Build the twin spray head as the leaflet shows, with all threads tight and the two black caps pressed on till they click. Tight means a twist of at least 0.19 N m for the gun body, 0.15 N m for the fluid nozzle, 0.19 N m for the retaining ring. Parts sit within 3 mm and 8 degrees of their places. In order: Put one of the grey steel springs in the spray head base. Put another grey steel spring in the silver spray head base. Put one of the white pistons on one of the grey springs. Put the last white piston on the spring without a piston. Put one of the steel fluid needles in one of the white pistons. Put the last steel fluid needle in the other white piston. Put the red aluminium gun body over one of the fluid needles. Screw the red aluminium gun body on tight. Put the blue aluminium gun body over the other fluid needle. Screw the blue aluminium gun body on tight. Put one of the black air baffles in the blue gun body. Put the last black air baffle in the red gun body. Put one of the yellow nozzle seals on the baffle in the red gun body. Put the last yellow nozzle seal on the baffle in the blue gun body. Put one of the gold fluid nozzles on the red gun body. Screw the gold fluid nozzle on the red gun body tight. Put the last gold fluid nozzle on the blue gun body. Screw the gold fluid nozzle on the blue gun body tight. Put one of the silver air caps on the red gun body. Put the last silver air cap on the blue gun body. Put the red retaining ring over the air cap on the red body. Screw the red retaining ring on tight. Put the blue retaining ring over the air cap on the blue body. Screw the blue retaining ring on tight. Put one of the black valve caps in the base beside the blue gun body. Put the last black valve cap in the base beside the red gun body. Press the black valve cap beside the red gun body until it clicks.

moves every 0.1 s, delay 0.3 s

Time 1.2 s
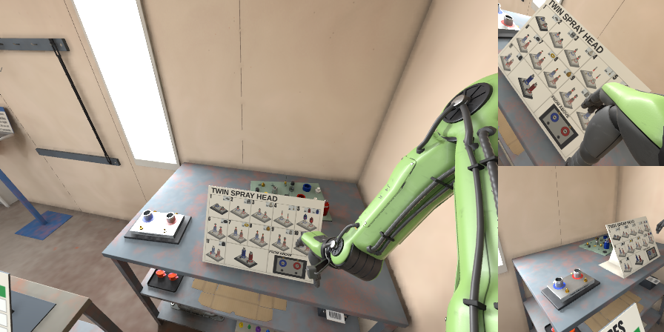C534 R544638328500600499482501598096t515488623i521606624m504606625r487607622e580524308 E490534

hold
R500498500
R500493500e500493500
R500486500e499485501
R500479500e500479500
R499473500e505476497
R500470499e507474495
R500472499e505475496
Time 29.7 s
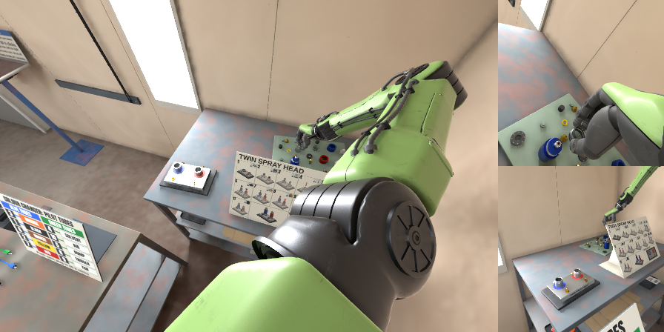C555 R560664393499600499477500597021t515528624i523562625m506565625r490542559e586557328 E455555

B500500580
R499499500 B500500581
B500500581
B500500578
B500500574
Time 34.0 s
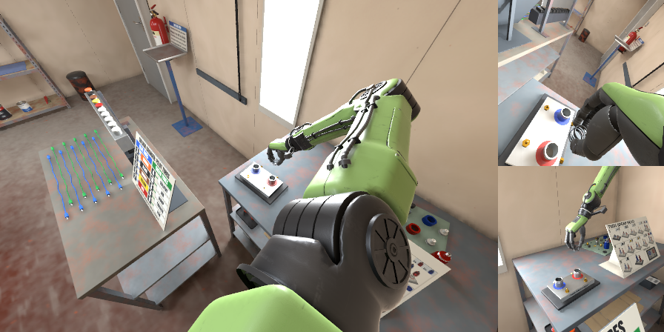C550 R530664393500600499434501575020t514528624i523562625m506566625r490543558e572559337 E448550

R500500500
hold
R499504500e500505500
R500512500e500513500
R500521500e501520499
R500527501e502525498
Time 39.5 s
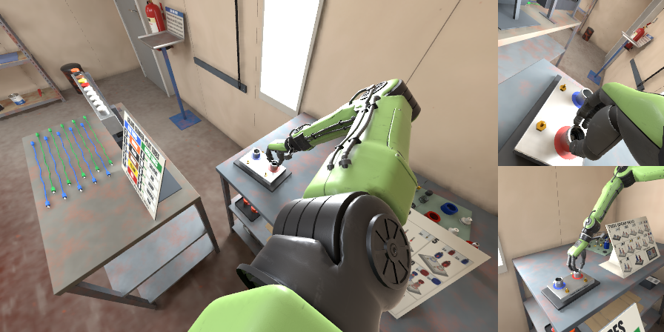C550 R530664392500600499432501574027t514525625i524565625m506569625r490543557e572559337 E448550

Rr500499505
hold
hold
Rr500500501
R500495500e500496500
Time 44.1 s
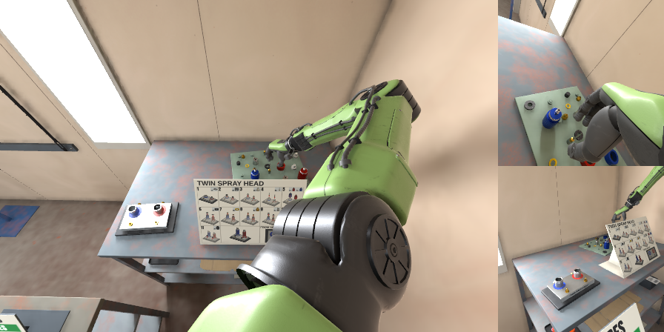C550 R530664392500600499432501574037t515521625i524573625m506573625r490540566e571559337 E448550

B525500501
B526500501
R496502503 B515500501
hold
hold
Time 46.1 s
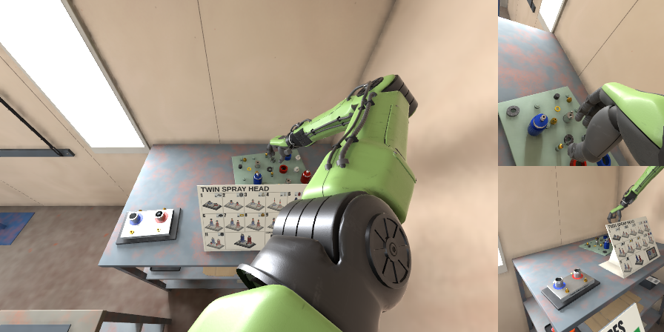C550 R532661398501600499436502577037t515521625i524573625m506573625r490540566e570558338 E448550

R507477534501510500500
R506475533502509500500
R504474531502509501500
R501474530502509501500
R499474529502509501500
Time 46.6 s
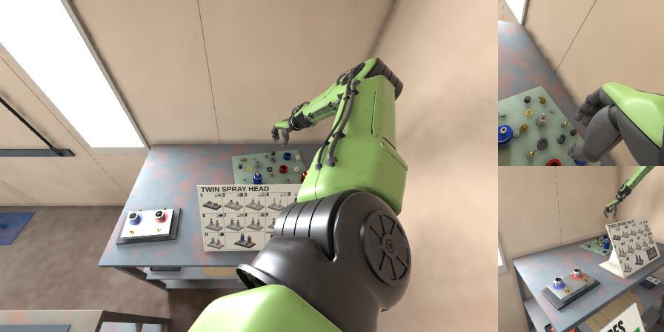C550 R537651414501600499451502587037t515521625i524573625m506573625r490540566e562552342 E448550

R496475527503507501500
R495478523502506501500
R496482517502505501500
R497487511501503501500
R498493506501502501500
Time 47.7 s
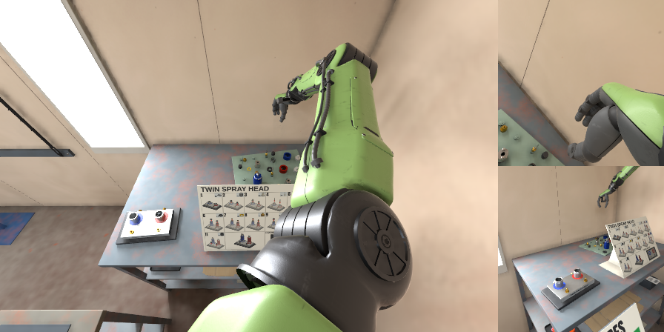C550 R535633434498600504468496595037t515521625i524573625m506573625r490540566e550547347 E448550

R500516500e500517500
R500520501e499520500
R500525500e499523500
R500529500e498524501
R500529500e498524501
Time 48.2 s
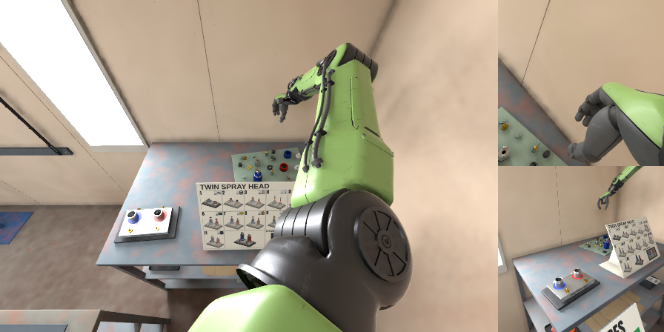C550 R535633433498600504468496595037t515521625i524573625m506573625r490540566e550546347 E448550

R500526501e498523501
R500524501e499523500
R500523501e500523500
R500525501e499523500
R500525501e499523500
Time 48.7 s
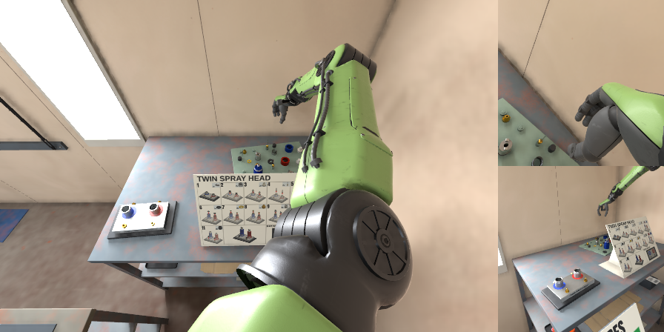C550 R535635433499600504469496595037t515521625i524573625m506573625r490540566e550546347 E448550

R500524501e499523500
R500523502e500523500
R500524501e499523500
R500525501e499523500
R500525501e499523500
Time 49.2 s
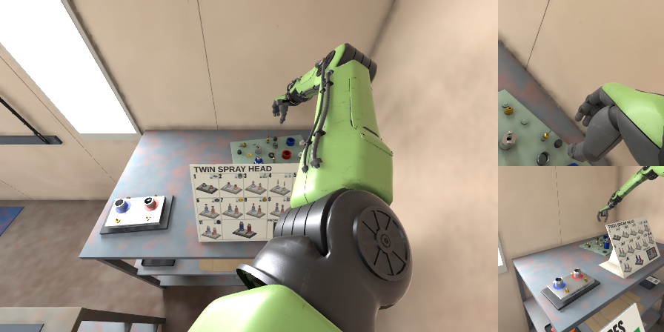C550 R535634433499600504469496595037t515521625i524573625m506573625r490540566e550546347 E448550

R500525501e499523500
R499524501e499523500
R499524501e499523500
R500522502e500523500
R500518501e501522500
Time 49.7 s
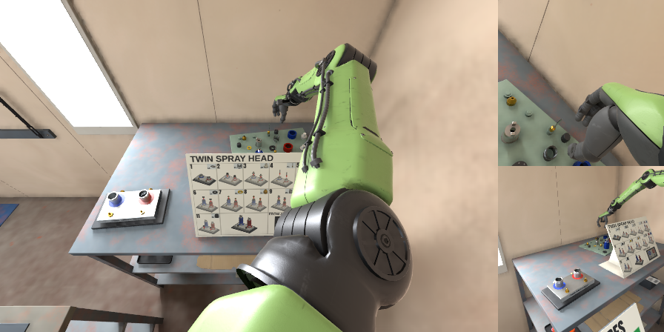C550 R535635433499600504469496595037t515521625i524573625m506573625r490540566e550546347 E448550

R500512501e501516500
R500506500
hold
hold
hold
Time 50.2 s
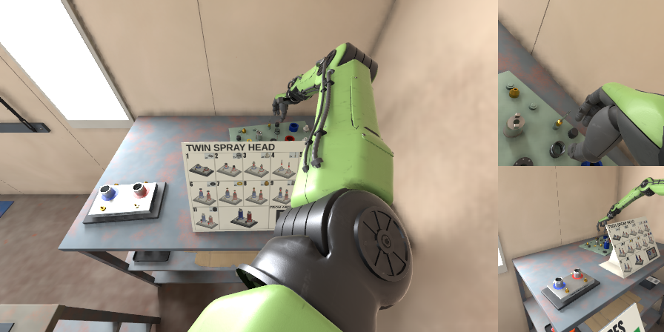C550 R535633434498600504468496595037t515521625i524573625m506573625r490540566e550547347 E448550

hold
hold
R501499500
R502499501
R502499501
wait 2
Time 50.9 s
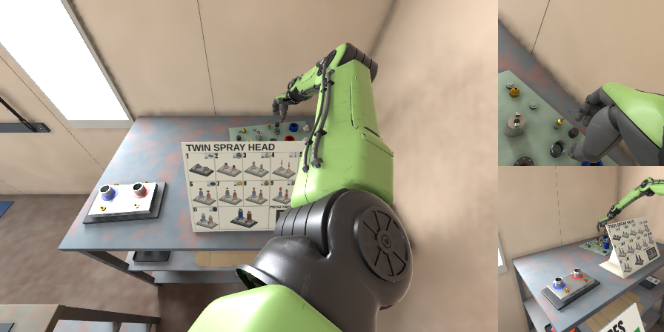C550 R535633434498600504468496595037t515521625i524573625m506573625r490540566e550547347 E448550

hold
R500502499
R500508499e500507500
R500516500e500516500
R500524501e499523500
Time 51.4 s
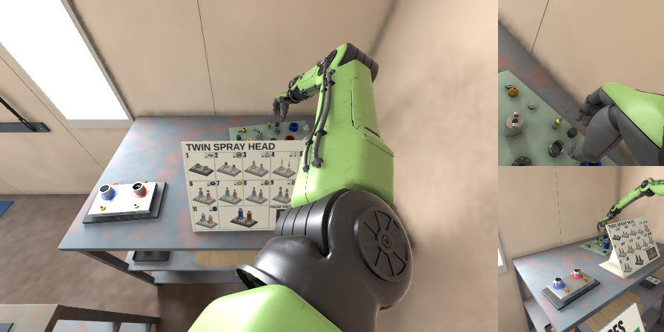C550 R536633434498600504468495595037t515521625i524573625m506573625r490540566e550547347 E448550

R499528501e498524501
R499529500e498524501
R500527500e499524500
R500524501e500523500
R500518501e501522500
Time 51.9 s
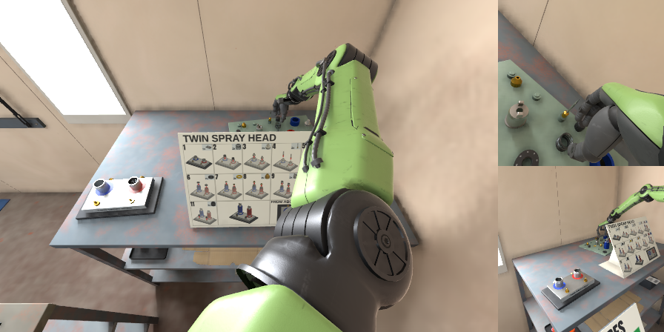C550 R536634434499600504469496595037t515521625i524573625m506573625r490540566e550546347 E448550

R500510501e501514500
hold
hold
hold
hold
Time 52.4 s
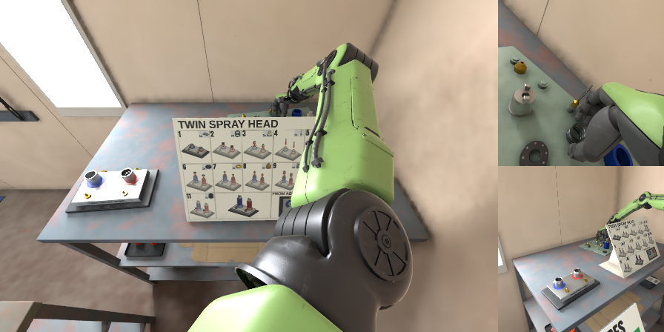C550 R536633434498600504468496595037t515521625i524573625m506573625r490540566e550547347 E448550

Rt500502500i500499500m500498500
Rt500506500i500496500m500495500
R500500500m500495500
Rt500505500i500496500m500495500
Rt500505500i500496500m500495500
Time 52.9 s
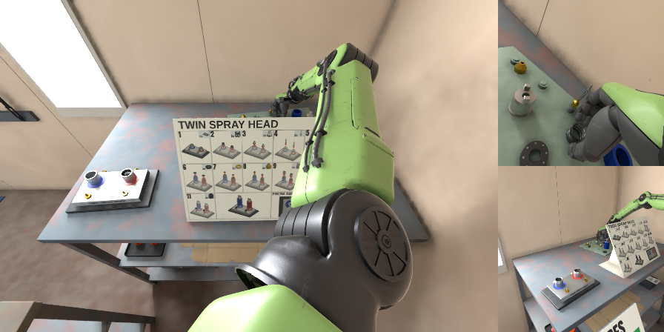C550 R536633434498600504468496595035t515522625i524572625m506572625r490540566e550547347 E448550

Rt500505500i500496500m500495500
Rt500505500i500496500m500495500
Rt500502499i500499500m500499499
Rt500506498i499498499m500497498r500500499
Rt501510497i499497499m500496498r500500497
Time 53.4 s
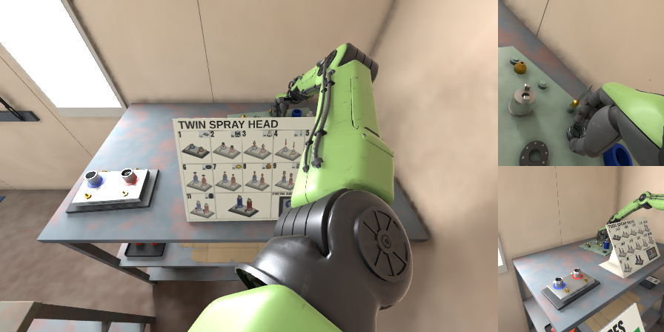C550 R536633434498600504468495595022t515529625i524566625m506564626r490540566e550547347 E448550

hold
Ri499496499r500500497
Rr500500497
Rr500500497
Rt500508498r500500497
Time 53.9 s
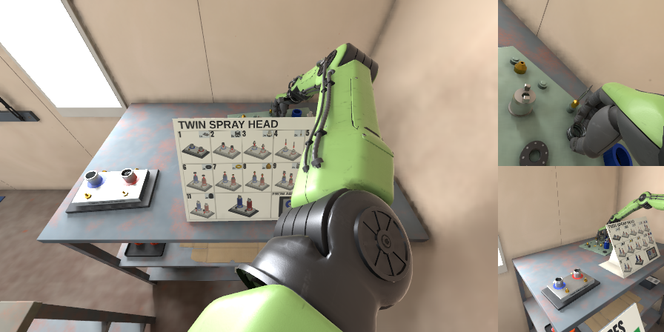C550 R536633434498600504468495595020t515530624i524566625m506564625r490540563e550547347 E448550

hold
R500498500r500501497
R500494500e500495500
R500489500e499489500
R499484499r499501499e499483500
R499479499e500480500
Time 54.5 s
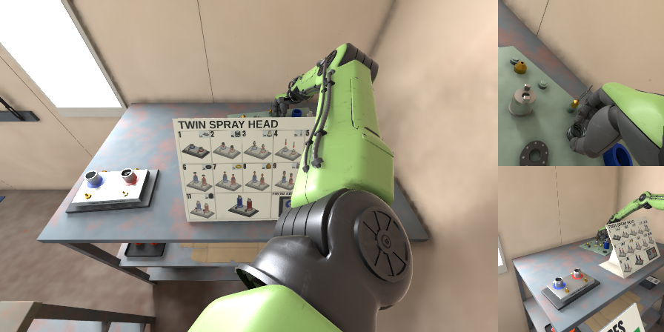C550 R536633434498600504468496595020t515530624i523566625m506564625r490541558e550547347 E448550

R500475499e500477500
R500471499e501476500
R500472499e501476500
R500473499e500477500
R500476498e500477500
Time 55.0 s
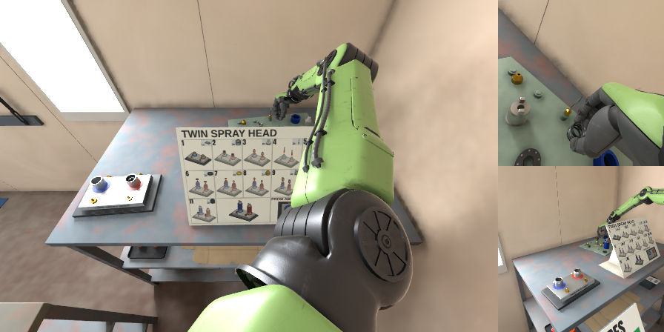C550 R536632434498600504468496595020t515530624i523566625m506564625r489542556e550547347 E448550

R499475498e500477500
R499475498e500477500
R500475499e500477500
R500476498e500477500
R500476498e500477500
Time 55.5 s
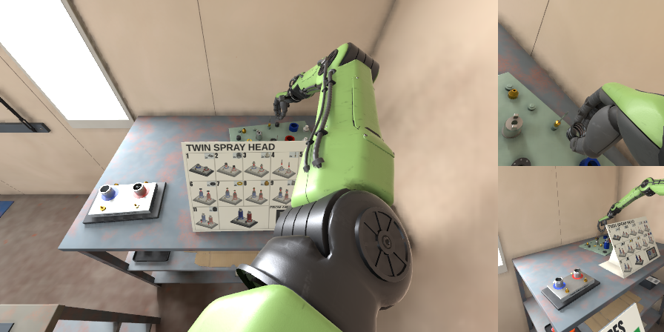C550 R536632434497600504468496595020t515530624i523566625m506564625r489542556e550547347 E448550

R500476498e500477500
R500474499e500477500
R500475499e500477500
R499475498e500477500
R499476498e500477500
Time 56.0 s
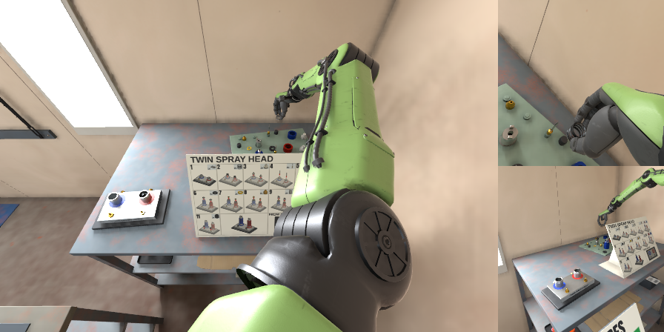C550 R536632434497600504468496595020t515530624i523566625m506564625r489542556e550547347 E448550

R500475499e500477500
R500475499e500477500
R500475498e500477500
R499477498e500477500
R500481498e499478500
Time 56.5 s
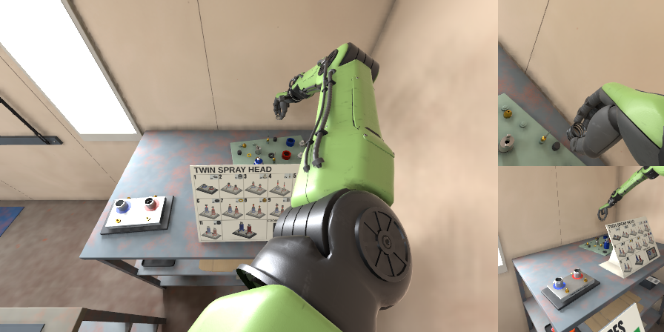C550 R536632434497600504468496595020t515530624i523566625m506564625r489542556e550547347 E448550

R500486499e499483501
R500492500500500499500e499491500
hold
hold
hold
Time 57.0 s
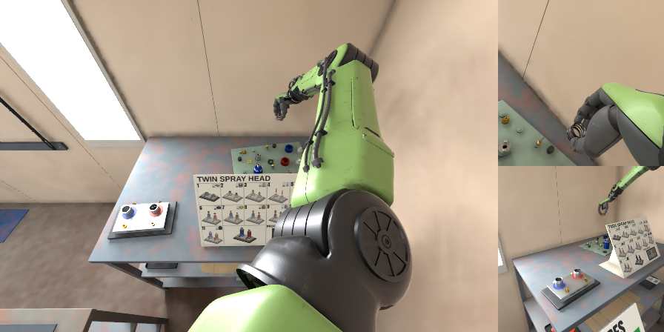C550 R536633434498600504468495595020t515530624i523566625m506564625r489542556e550547347 E448550

hold
hold
B498500500
B489500500
R500499499 B478500500
B473500500
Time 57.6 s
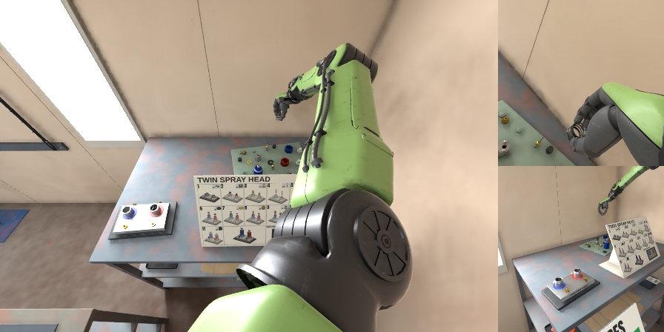C550 R536633434499600504468496595020t515530624i523566625m506564625r489542556e550547347 E448550

B480500500
B491500502
B499500509
B501500520
R495501502 B501500531
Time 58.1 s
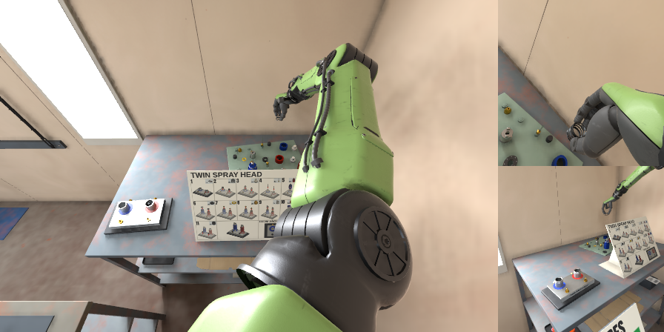C550 R535632434498600504468495595020t515530624i523566625m506564625r489542556e548547348 E448550

R499498498 B500500540
B500500548
B500500557
R497500501 B500500565
B500500572
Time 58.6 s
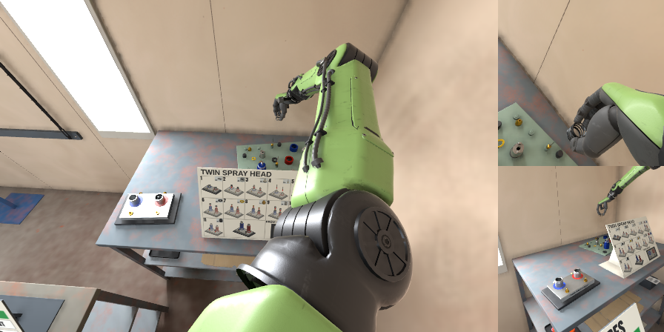C550 R535633434498600504468496595020t515530624i523566625m506564625r489542556e550547347 E448550

B500500577
B500500580
R499498498 B500500583
R499499499 B500500585
B500500585
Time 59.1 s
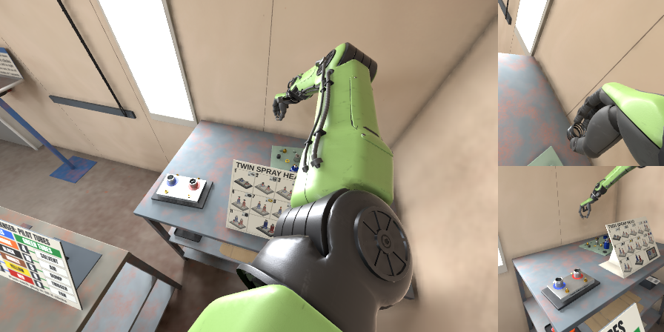C550 R535633434498600504468496595020t515530624i523566625m506564625r489542556e550547347 E448550

B500500584
B500500581
B500500577
B500500572
B500500565
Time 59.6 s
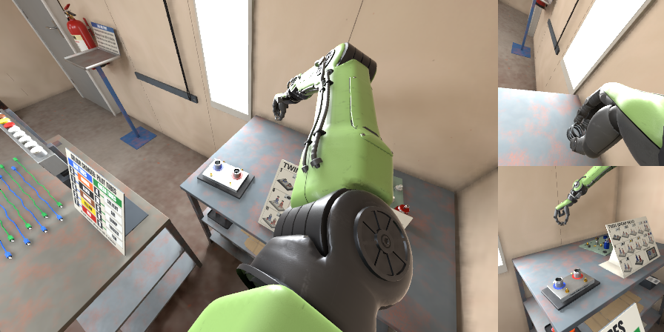C550 R535633434498600504468496595020t515530624i523566625m506564625r489542556e549547347 E448550

B500500558
R501499499 B500500550
R502499499 B500500541
B500500531
R502500499 B500500520
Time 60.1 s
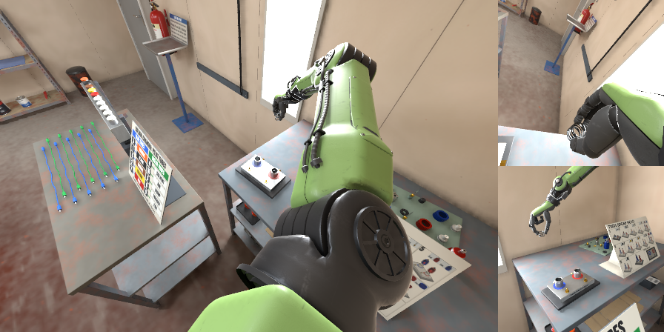C550 R535633434499600504468496595020t515530624i523566625m506564625r489542556e549547347 E448550

B500500510
R502500500
hold
hold
hold
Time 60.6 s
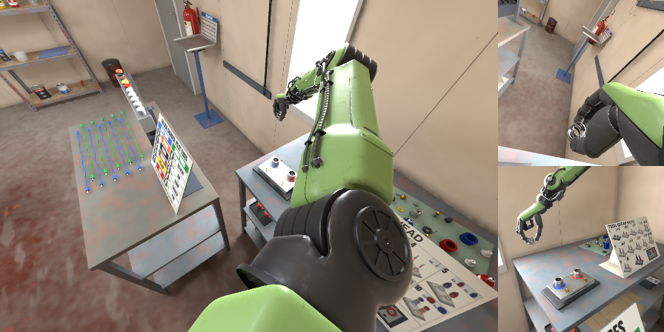C550 R536633434499600504468496595020t515530624i523566625m506564625r489542556e550547347 E448550

R501503496500499500500
R503507492500497500500
R506512487499495499500
R507516482499493499500
R505519477499492500500
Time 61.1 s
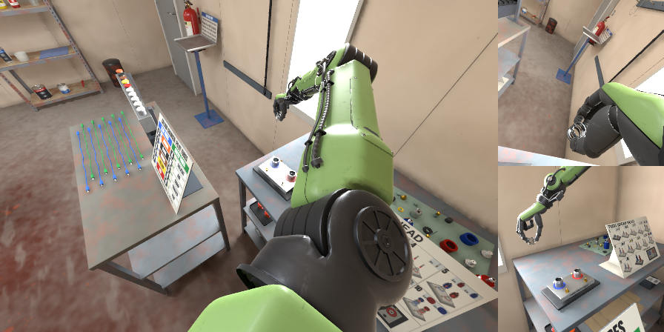C550 R536634433499600504468496595020t515530624i523566625m506564625r489542556e550547347 E448550

R502521475499491500500
R500521474499490500500
R497520473500489501500
R494518474500489501500
R492515478501491501500
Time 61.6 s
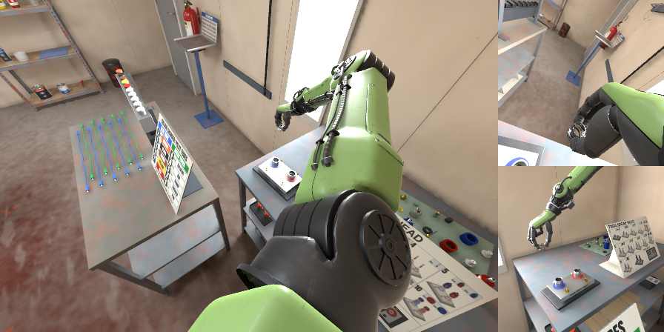C550 R538642424499600503456498590020t515530624i523566625m506564625r489542556e559550344 E448550

R493511483501493501500
R495508488500495501500
R497503494
R499501498
hold
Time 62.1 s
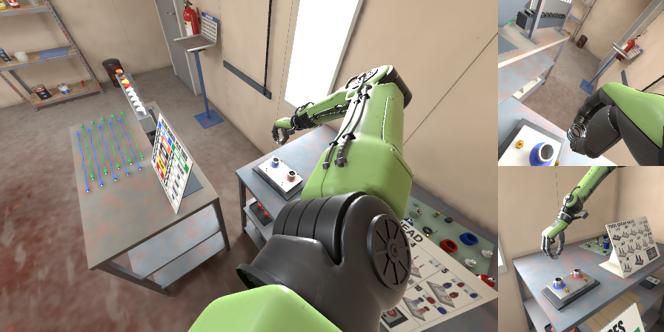C550 R536651412498600503442496581020t515530624i523566625m506564625r489542556e567555340 E448550

hold
R500502500
R500508500e501509499
R500517500e501517499
R500524500e501523499
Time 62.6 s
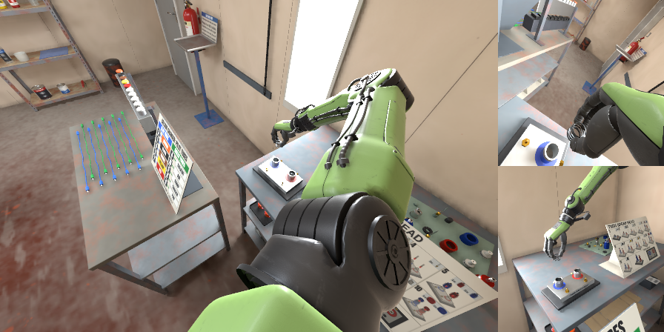C550 R535652410497600503440496580020t515530624i523566625m506564625r489542556e568555339 E448550

R500528501e502525499
R500528501e502525499
R499527501e501524499
R499523501e500523500
R499515502e499518501
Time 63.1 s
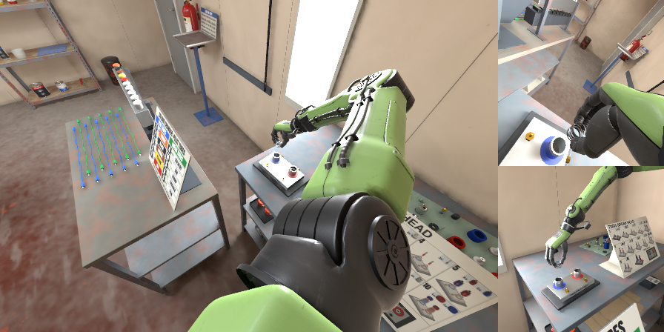C550 R535653410498600503440496580020t515530624i523566625m506564625r489542556e568554339 E448550

hold
hold
hold
hold
hold
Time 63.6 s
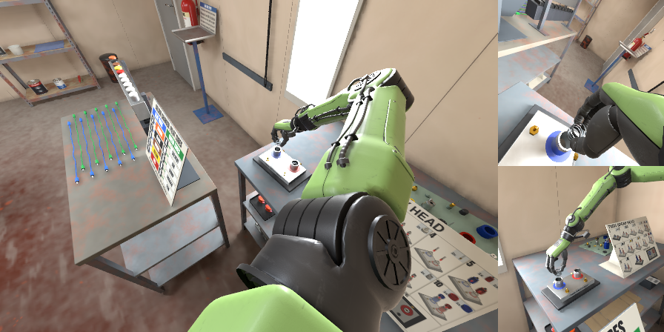C550 R535652411497600503440496580020t515530624i523566625m506564625r489542556e568556339 E448550

hold
hold
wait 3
R499500500
hold
hold
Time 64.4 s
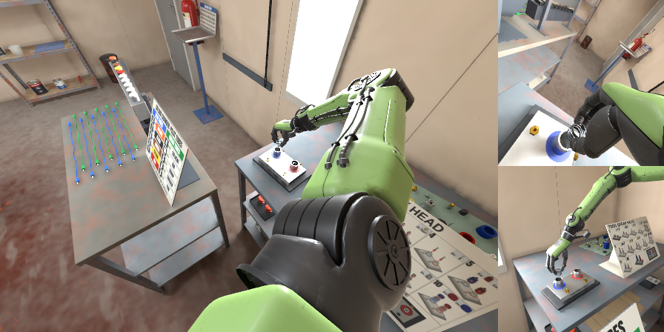C550 R535652410497600503440496580020t515530624i523566625m506564625r489542556e568555339 E448550

hold
R500502500
R500508500e501509500
R500514500e501515500
R499516500e501516500
R499510500e500511500
hold
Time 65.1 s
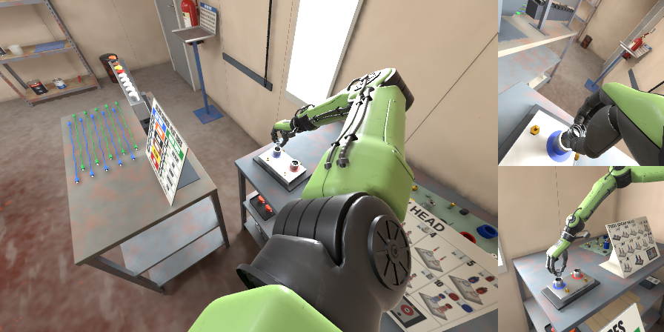C550 R535652410497600503440496580020t515530624i523566625m506564625r489542556e568555339 E448550

R500499500
hold
hold
hold
hold
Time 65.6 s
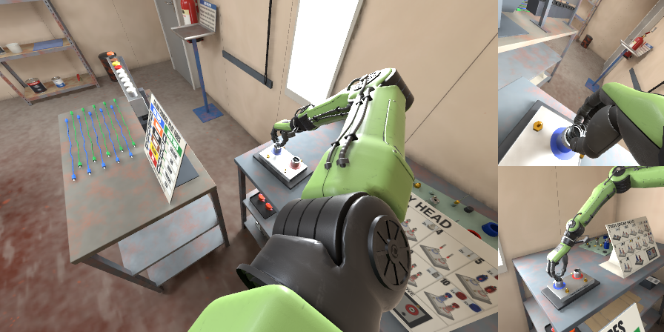C550 R535652410497600503440496580020t515530624i523566625m506564625r489542556e568555339 E448550

R501500500
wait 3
R499501500
R499505500e500506500
R499507500e501509500
R500506500e501507500
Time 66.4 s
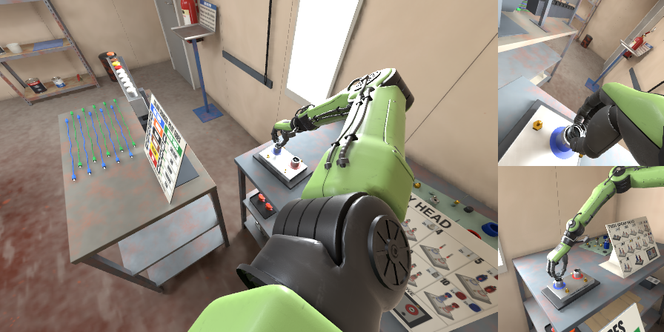C550 R535652411497600503440496580020t515530624i523566625m506564625r489542556e568555339 E448550

hold
hold
hold
Rt501505499i500497499m500497499
Rt500501500i500499500m500499500
Rt500499500i500501500m500501500
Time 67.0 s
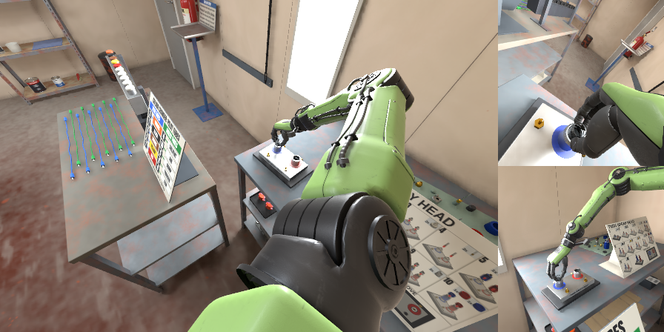C550 R535652411497600503440496580020t515530624i523566625m506564625r489542556e568555339 E448550

Rt500498500i500503500m500503500
Rt500497500i500504500m500504500
Rt500494500i500506500m500506500r500500501
Ri500503500m500505500r500499505
Ri500501500
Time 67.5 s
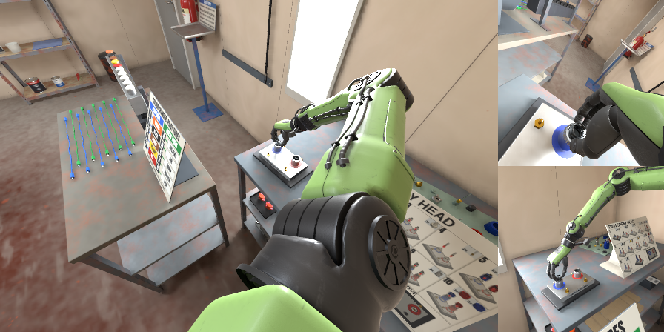C550 R535652411497600503440496580024t515528624i524568625m506566625r489542556e568555339 E448550

Rr500499506
Rr501499505
hold
hold
R500499500r500500501
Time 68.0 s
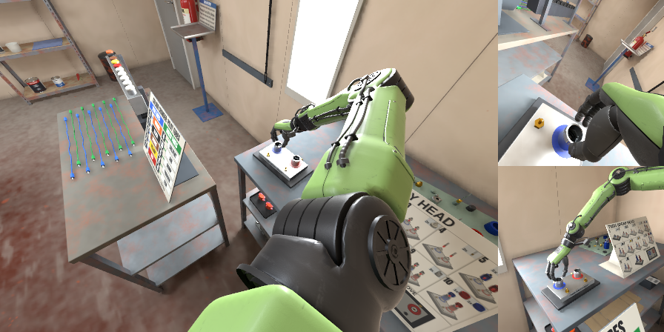C550 R535652411497600503440496580034t515522624i524572625m506572625r489541563e568555339 E448550

R500494500e500495500
R500487500e501488500
R500479499e501481500
R500474499e500477500
R500471499e499476500
R500472499e499476500
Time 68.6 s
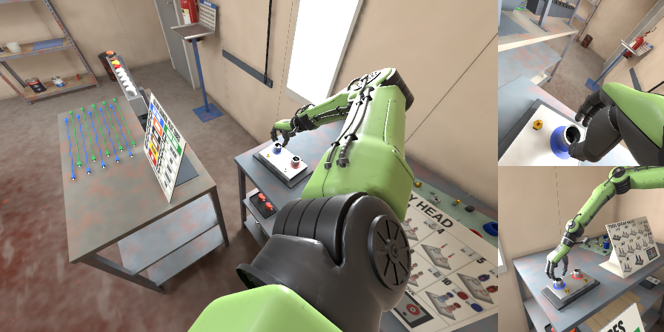C550 R535652411497600503440496580034t515522624i524572625m506572625r490540566e568555339 E448550

R500473498e500477500
R500473498e500477500
R500474498e500477500
R500474497e500477500
R500476497e501478499
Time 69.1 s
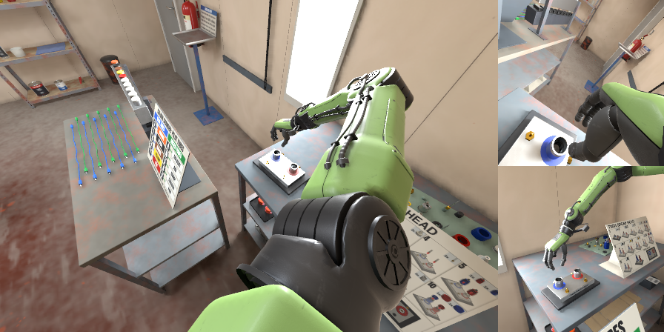C550 R535651411497600502440496580034t515522624i524572625m506572625r490540566e568555340 E448550

R500480497e502479499
R500486498e502485499
R500494499
hold
hold
